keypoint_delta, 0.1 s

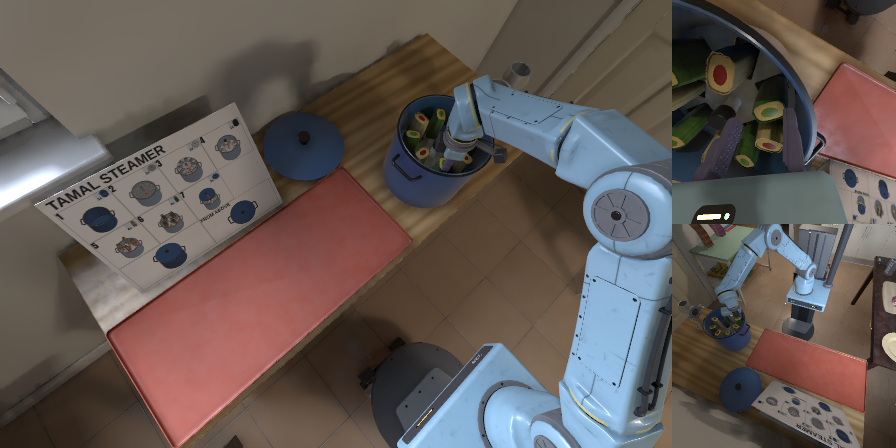R 319 634 413, 11 99 -4, -22 -2 -98, 50. Base. Camera 1655, 8 93 37, 100 -8 0

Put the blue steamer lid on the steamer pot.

R499485500501500500501499500 B500500500
